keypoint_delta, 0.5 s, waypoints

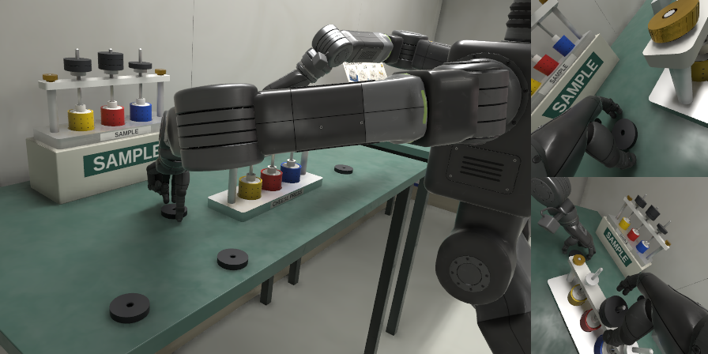R 44 244 1014, -2 100 1, -99 -2 16, 75, tips 15 1 124, 24 92 126, 6 92 125, -10 40 65, -22 39 59. L -162 403 867, 0 100 1, 39 1 -92, 75, tips 15 -1 124, 24 -92 126, 6 -92 125, -10 -40 66, -21 -39 59. Base. Camera 1272, 3 35 94, 100 -9 0

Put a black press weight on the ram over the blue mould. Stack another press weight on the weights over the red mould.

R500486499505500500496499502t500500500i500500500m500500500r500500502l500500501 L500500500498500504502500496t500500500i500500500m500500500r500500500l500500500 B500500500
